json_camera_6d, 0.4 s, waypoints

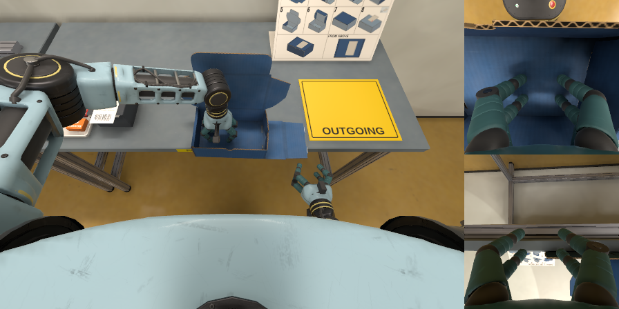R 257 56 659, 5 -65 76, -100 -4 3, 49, tips 19 -33 131, 19 33 131, -19 33 131, -19 -33 131. L -41 -68 667, 0 41 91, -100 -3 1, 44, tips 18 30 131, 19 -30 131, -19 -30 131, -19 30 131. Base. Head 0 66. Camera 1419, 0 -41 -91
{"right": {"position": [0.257, 0.056, 0.659], "rotation": [-0.016, 0.760, 0.650, -0.999, -0.045, 0.028], "gripper": 0.049, "thumb": [0.019, -0.033, 0.131], "index": [0.019, 0.033, 0.131], "middle": [-0.019, 0.033, 0.131], "ring": [-0.019, -0.033, 0.131]}, "left": {"position": [-0.041, -0.068, 0.667], "rotation": [-0.032, 0.913, -0.406, -0.999, -0.029, 0.014], "gripper": 0.044, "thumb": [0.018, 0.030, 0.131], "index": [0.019, -0.030, 0.131], "middle": [-0.019, -0.030, 0.131], "ring": [-0.019, 0.030, 0.131]}, "base": [0.000, 0.000, 0.000], "head": [0.000, 1.151]}

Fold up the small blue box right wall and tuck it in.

{"right": {"position": [0.262, 0.028, 0.679], "rotation": [-0.003, 0.562, 0.827, -0.999, -0.036, 0.022], "gripper": 0.049, "thumb": [0.019, -0.033, 0.131], "index": [0.019, 0.033, 0.131], "middle": [-0.019, 0.033, 0.131], "ring": [-0.019, -0.033, 0.131]}, "left": {"position": [-0.043, -0.063, 0.675], "rotation": [-0.033, 0.912, -0.408, -0.999, -0.028, 0.017], "gripper": 0.051, "thumb": [0.018, 0.034, 0.131], "index": [0.019, -0.034, 0.132], "middle": [-0.019, -0.030, 0.131], "ring": [-0.019, 0.027, 0.131]}, "base": [0.000, 0.000, 0.000], "head": [0.000, 1.151]}
